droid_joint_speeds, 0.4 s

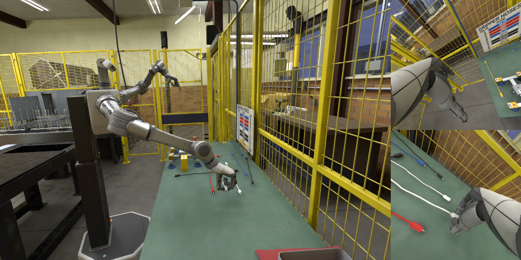R joints 20 84 -44 77 77 -29 22, 564 -743 897, 0 1 -100, 96 -27 -1, 0, tips 18 40 122, 19 64 123, 7 48 68, -11 47 60. L joints 78 73 -35 124 82 -101 65, 578 263 1340, 0 0 -100, -100 0 0, 73, tips 9 10 133, 17 -112 134, 7 -47 81, -11 -44 72. Torso joints 788. Base. Camera 190 -1476 1369, 31 93 -22, 95 -32 -4

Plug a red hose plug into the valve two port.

[-0.01, -0.09, -0.01, -0.10, 0.01, 0.05, -0.07, 1.00, 0.000, -0.002, 0.001, 0.000, -0.003, 0.000, 0.000, 0.000, 0.000, 0.000, 0.000, 0.000, 0.00, 0.00, 0.00, 0.00, 0.00, 0.00, 0.00, 0.29, 0.000, 0.000, 0.000, 0.000, 0.000, 0.000, 0.000, 0.000, 0.000, 0.000, 0.000, 0.000, 0.000, 0.000, 0.000, 0.000]
